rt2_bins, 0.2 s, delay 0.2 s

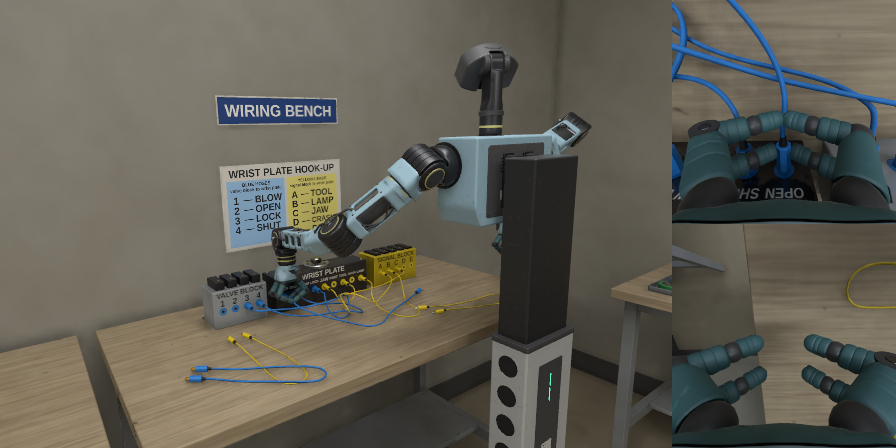R 239 -390 114, -8 0 -100, 0 100 0, 34, tips 19 -25 110, 19 25 109, -19 26 110, -19 -25 109. L 484 410 42, -9 0 -100, 2 100 0, 0, tips 19 6 109, 19 -7 109, -19 -13 108, -19 12 108. Base. Camera -767 1064 574, 82 -55 -19, -56 -83 -3

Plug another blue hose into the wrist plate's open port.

0 129 128 128 128 128 128 177 128 128 128 128 128 128 128 128 128 128 128 128 124 128 128 128 128 128 255 128 128 128 128 128 128 128 128 128 128 128 128 128 128 128
